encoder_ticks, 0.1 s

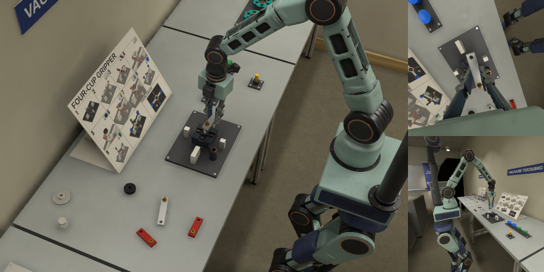R joints 14 28 15 110 -10 44 -72, 490 -15 154, 0 -1 -100, -98 19 0, 21. Torso joints 387. Base. Camera 110 1099 1424, 22 -61 -76, -92 -38 4
2203,2367,2214,3294,1930,2545,1226,21,387,0,0,2048

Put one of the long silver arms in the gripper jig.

2154,2401,2239,3258,1910,2552,1219,0,387,0,0,2048
